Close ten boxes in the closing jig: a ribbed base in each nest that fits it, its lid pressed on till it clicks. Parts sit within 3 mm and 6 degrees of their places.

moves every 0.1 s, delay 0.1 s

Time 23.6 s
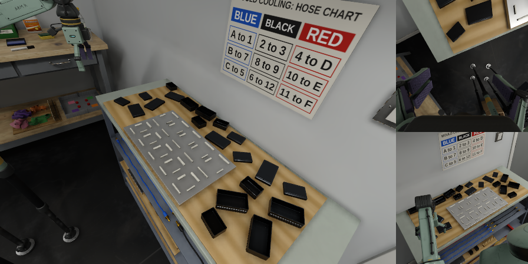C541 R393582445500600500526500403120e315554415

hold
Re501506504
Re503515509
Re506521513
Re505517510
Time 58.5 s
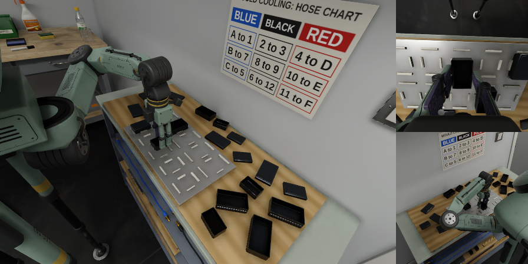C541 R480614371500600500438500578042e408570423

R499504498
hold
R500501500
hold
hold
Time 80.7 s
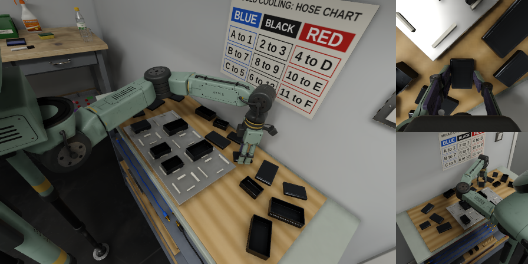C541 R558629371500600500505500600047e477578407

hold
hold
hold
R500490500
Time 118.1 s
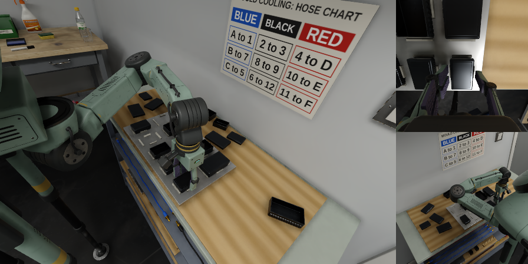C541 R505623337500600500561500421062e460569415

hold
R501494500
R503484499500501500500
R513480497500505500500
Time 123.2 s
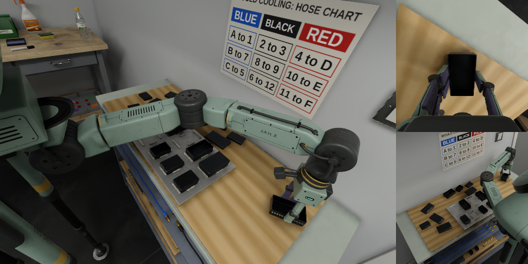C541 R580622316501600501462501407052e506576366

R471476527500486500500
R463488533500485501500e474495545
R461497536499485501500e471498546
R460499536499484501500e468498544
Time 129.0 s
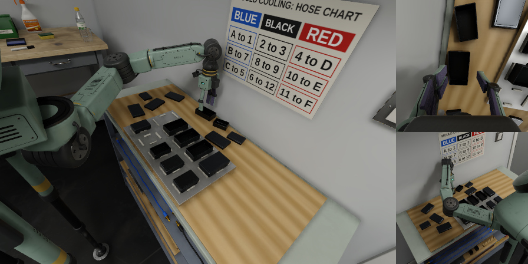C541 R524618439500600499435499424064e437575424

R501503500
R500502500
hold
hold
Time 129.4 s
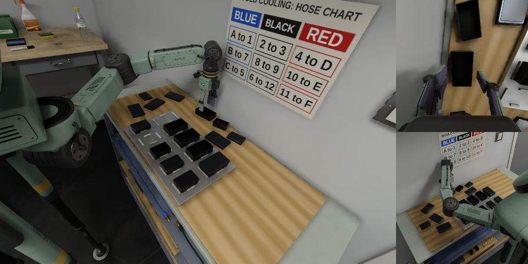C541 R525619439501600500434500425064e437575424

R500506500
R500512501
R500516501
R500515500
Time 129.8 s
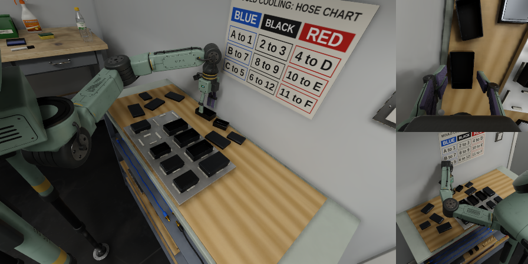C541 R525622439501600500434500425064e437576424

R500512500
R500509500
R500505500
hold
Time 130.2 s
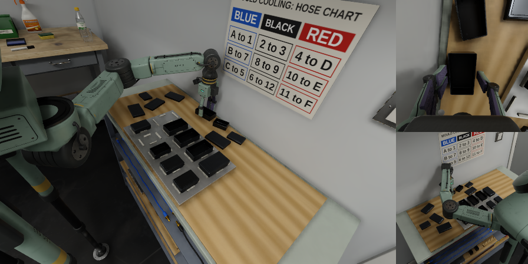C541 R525627439501600500434500425064e436580425

hold
R500500500501500500479
hold
hold
hold
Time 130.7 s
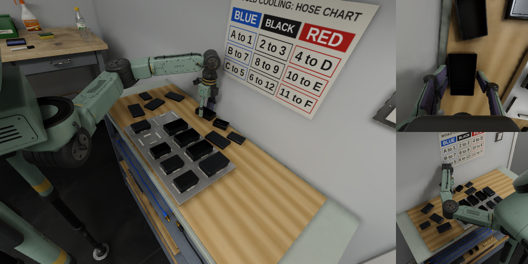C541 R525627439501600501434501425060e436580425

hold
hold
hold
hold
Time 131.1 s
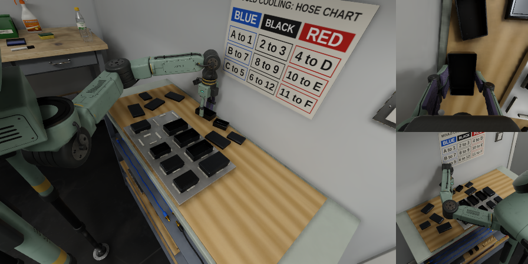C541 R525627439501600501434501425052e436580425

hold
hold
R500488500499500501500
R498476499499498501500e502484497
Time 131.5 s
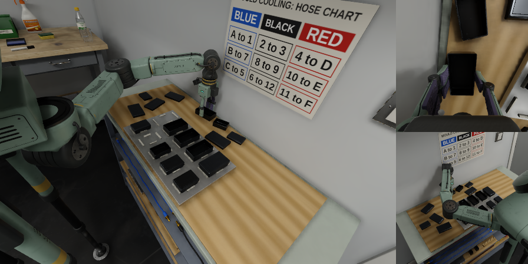C541 R525627439500600501434501425052e437579425

R490469496500486500500
R480469492500474500500
R470477488500468500500
R463487485499466500500e463490500
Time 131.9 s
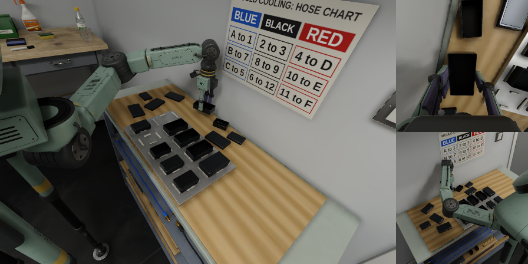C541 R521615438500600501450501414052e433573424

R459496484499466500500e459493499
R458499483499465501500e458495497
R459500483499466501500e457494494
R459500483499466500500e459494492
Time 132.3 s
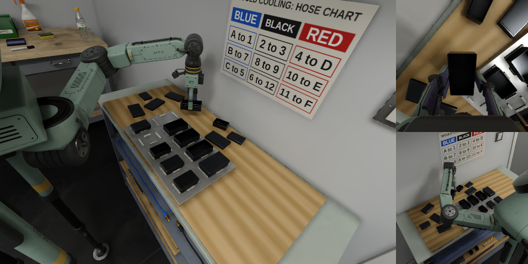C541 R504612432500600501497501400052e416570424

R459501483499466500500e458493489
R459502483499467500500
R463505485499472500500
R468507488499479500500
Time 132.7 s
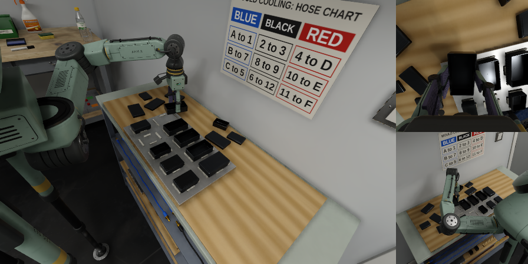C541 R487612425500600501545501410052e398567420

R481508493499488501500
R493506497499496501500
R499504499
R500502500
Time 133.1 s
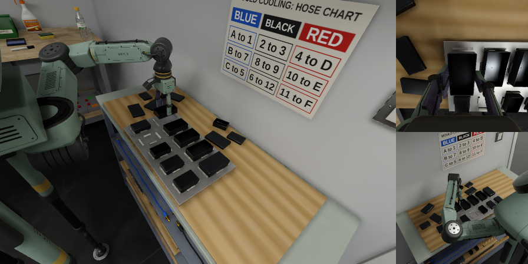C541 R478615422500600500562500421052e389568417

hold
hold
R500505499
R500511499e498503500
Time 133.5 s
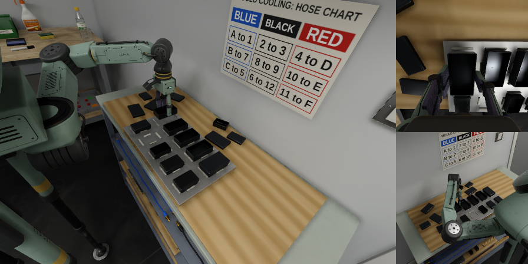C541 R478616422500600500561500421052e389568417

R500514500e497504500
R500514501e498506501
R500514500e497506501
R500512500
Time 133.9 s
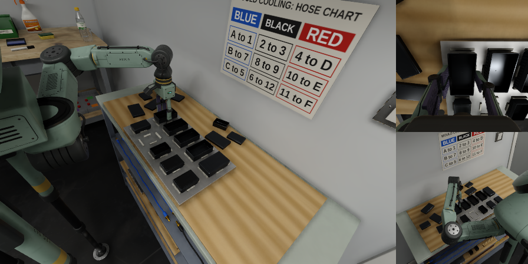C541 R478622422500600500561500421052e388570418

R500506500
hold
hold
R500503500499500499517
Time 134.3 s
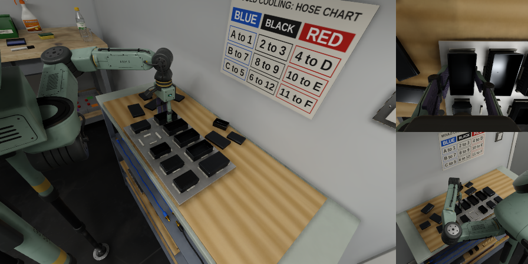C541 R478623421499600501561501421052e388571418

hold
hold
hold
R500499500
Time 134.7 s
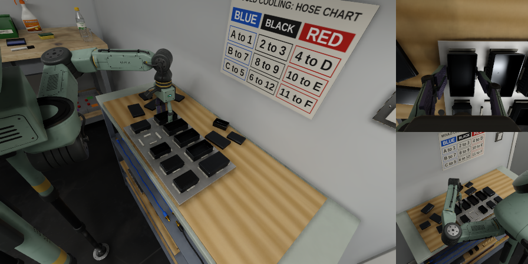C541 R478624422500600500561500421069e388572418

hold
R500494500
R500484500
R495479509500497500500
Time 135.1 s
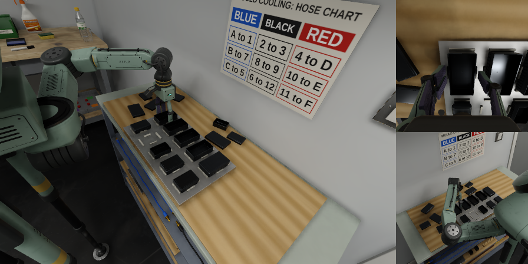C541 R478622421500600500561500421069e388571418

R486479523500492500500
R479486536500489500500e487494492
R476493543500487500500e487495492
R474498546500486500500
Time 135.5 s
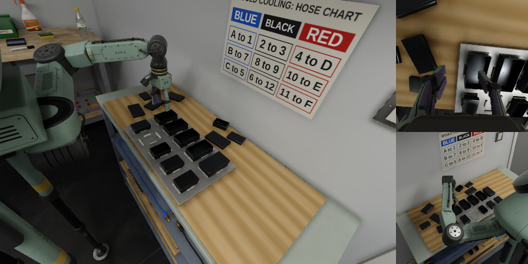C541 R472615433500600500570499429069e385568416

R474501545500486501500
R475505543501487501500
R480509535501490500500e496504499
R486510524501493500500
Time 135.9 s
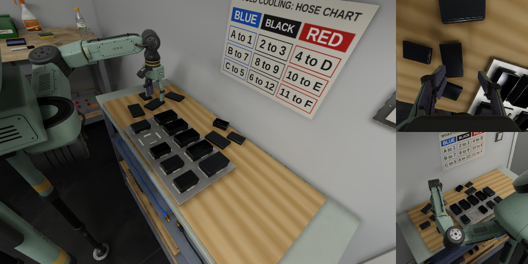C541 R462616451500600499583500444069e381570414

R493507512
R498505503
R501503500
hold
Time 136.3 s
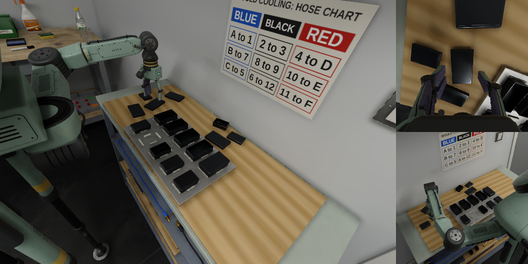C541 R459619456500600500585500448069e380571414

hold
hold
R500506500
R500512500
R500517500
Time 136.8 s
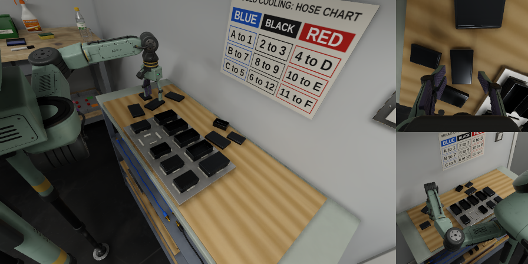C541 R459620456500600500585500448069e380572414

R500519500
R500517500
R500512500
hold
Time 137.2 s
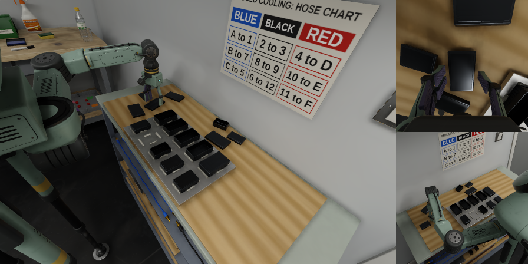C541 R459627456500600500585500448069e380576415

R500501500
R500500500
hold
R500500500500500500479
hold
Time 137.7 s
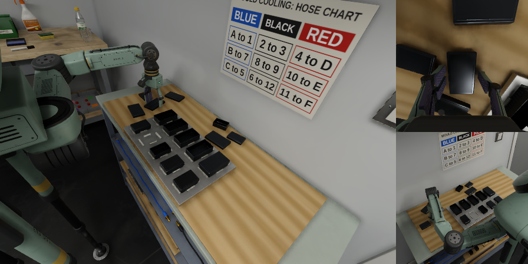C541 R459629456500600500585500448069e379577415

hold
hold
hold
hold
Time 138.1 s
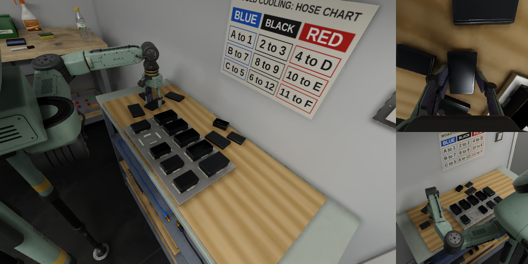C541 R459629456500600500585500448057e379577415

hold
hold
hold
hold
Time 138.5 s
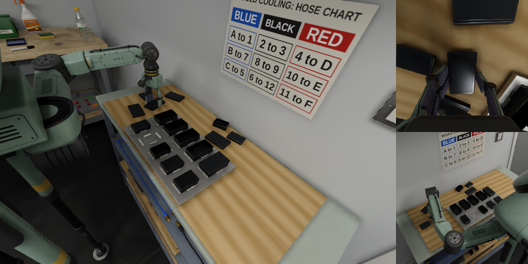C541 R459629456500600500585500448057e379577415

R500489500e502490499
R501477498499501500500
R506467488499505500500
R513465477500510500500
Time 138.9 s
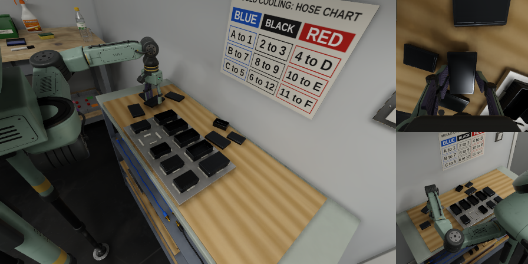C541 R460622455500600500584499446057e380574414

R521475465500513500500e507485500
R525488457500514500500e509490502
R527497453499514500500e511495504
R527500452499513500500e513497506
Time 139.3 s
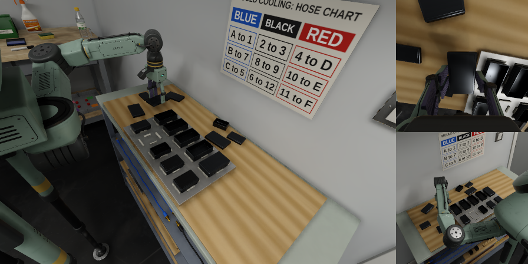C541 R468613439500600501573500431057e382568414

R524504458499511500500e514500507
R520506465499509500500e512500506
R513506479e508501504
R505504492
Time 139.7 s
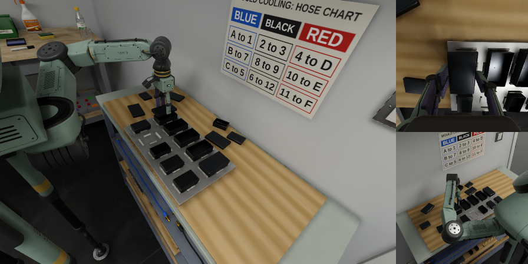C541 R477615422499600500562500421057e388567417

R501503498
R500502500
hold
hold
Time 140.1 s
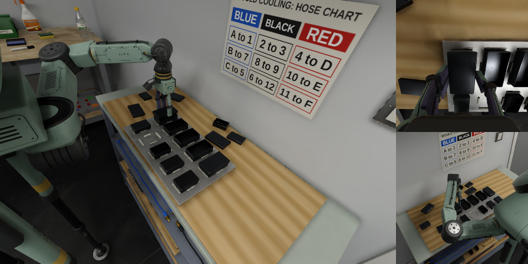C541 R478616422500600499562500421057e389567417

hold
R500504500
R501507500501501500500
R501510500
R500511500
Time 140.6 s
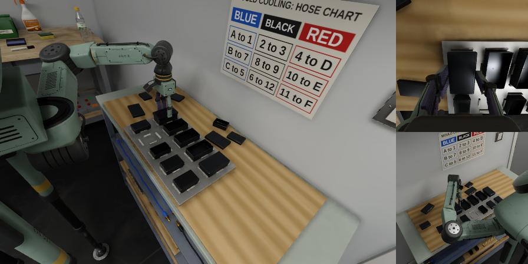C541 R478618422500600500561500421057e389568417

R500511500
R500510500
R500508500
R500509500
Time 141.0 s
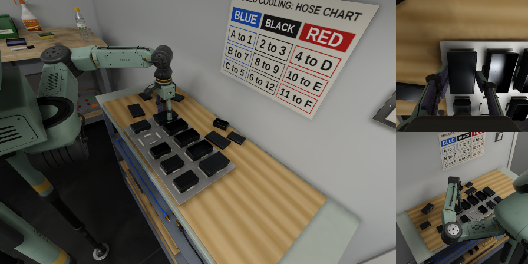C541 R478621422500600500561500421057e389570418

R500506500
R500503500
R500502500
hold
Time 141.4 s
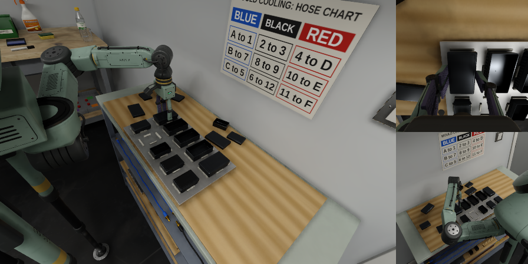C541 R478621422500600500561500421057e389571418

hold
R500502500500500500514
R500502500500500500512
hold
hold
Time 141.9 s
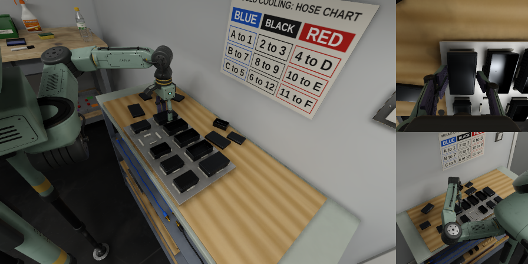C541 R478622422500600500561500421066e388571418

hold
hold
R500495501
R500487502500501500500
R501484512500507500500e503494500
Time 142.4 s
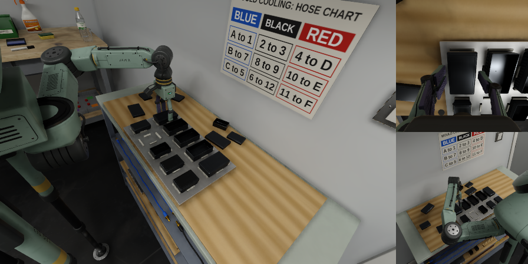C541 R478621422500600500561500421069e388571418

R502486528500518500500e507499503
R503491540500526500500e511506506
R503497545500528500500e513509507
R503500547500529500500e513505506
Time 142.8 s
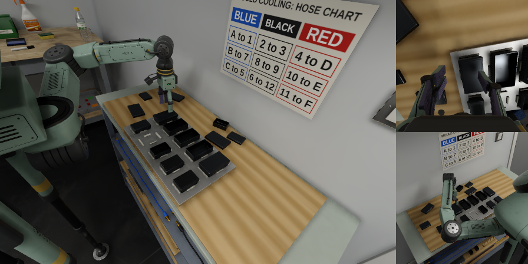C541 R479615432500600500541500409069e391570419

R503500547500530500500e515494504
R503500547501529500500e516494504
R503500547502529500500e519500506
R503501548502530500500e521505507
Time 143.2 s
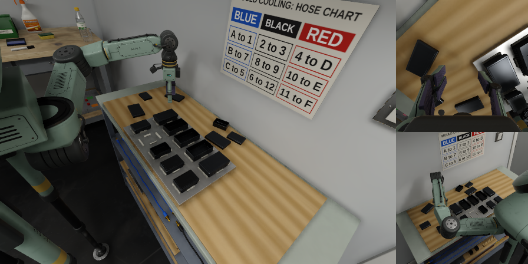C541 R481615452500600499500499400069e398570421

R503502547501529500500e524506507
R502505543501526500500e523506506
R502509536501519500500e521505505
R502510526502512500500
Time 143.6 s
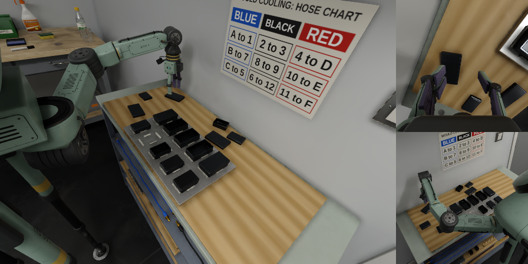C541 R483615471500600499460499409069e408572424

R501508513
R500505504501501500500
R500503501
hold
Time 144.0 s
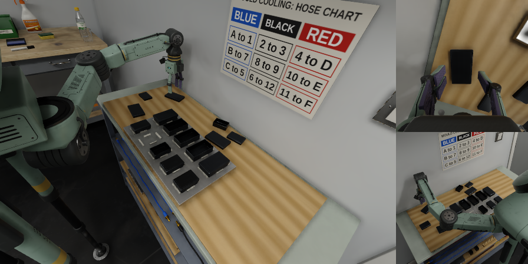C541 R483619478500600499450500413069e412574425

hold
hold
R499506501
R499512501
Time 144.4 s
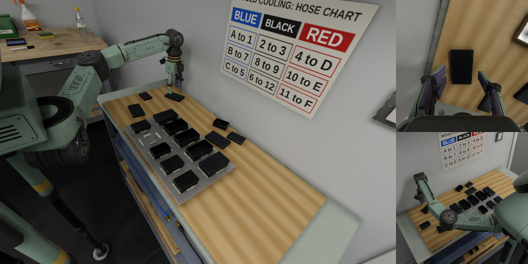C541 R483620478500600500450500413069e412575425

R500518501
R500519500
R500517500
R500512500
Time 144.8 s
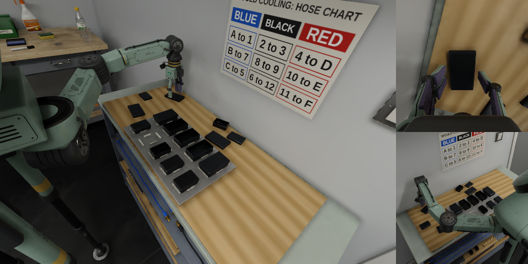C541 R483626478500600500450500413069e411578425

hold
hold
hold
R500500500501500500479
hold
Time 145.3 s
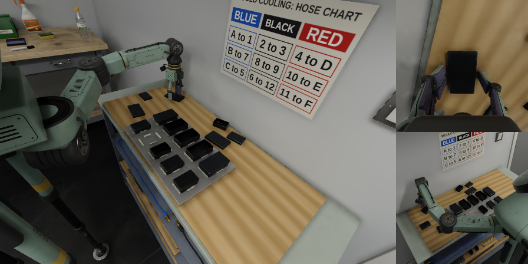C541 R483629478500600500450500413069e411580425

hold
hold
hold
hold
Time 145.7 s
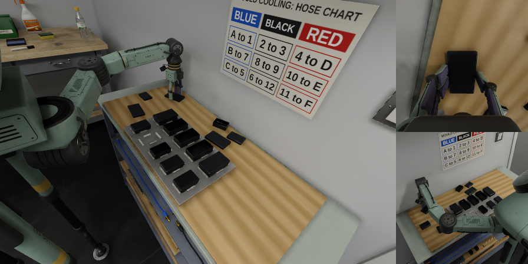C541 R483629478500600501450500413058e411580425

hold
hold
hold
hold
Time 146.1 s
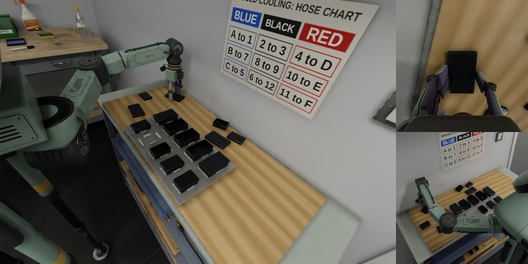C541 R483629478500600501450500413057e411580425

R500489500
R500477498500499499500e500486498
R501466488500491499500e496480496
R502465475499482500500e493480495
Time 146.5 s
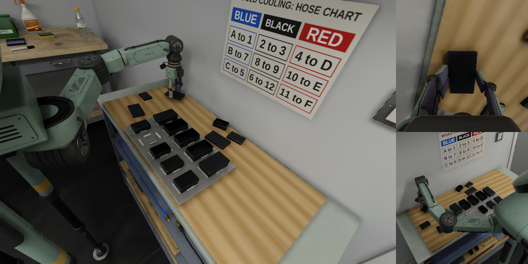C541 R483624478500600501451501413057e411577425

R505475460499477500500e487485495
R506488451499475500500e483491495
R507496447499475500500e484493495
R507499445498475500500e486494495
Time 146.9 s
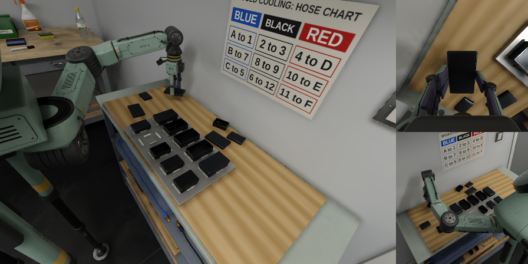C541 R485613463501600501479501402057e405571423

R507501445498475500500e488493495
R507501445499474500500e491491495
R507500446499475500500e494489495
R507500444498474499500e497488495
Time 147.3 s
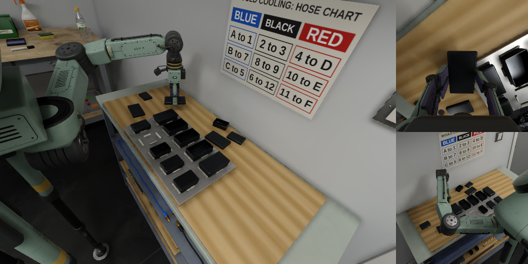C541 R487613440500600501516501401057e400567421

R507501444498474499500e499486495
R507501446499475500500
R506503451499480500500
R505505461499487500500
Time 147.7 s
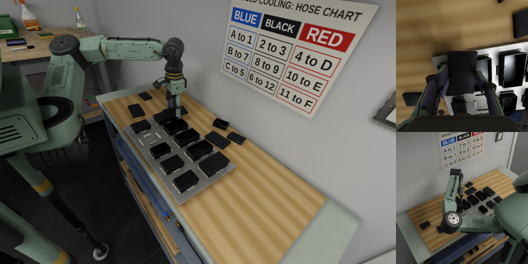C541 R489613417500600501551501414057e399561418

R504506476499493500500
R502505490
hold
R500502500
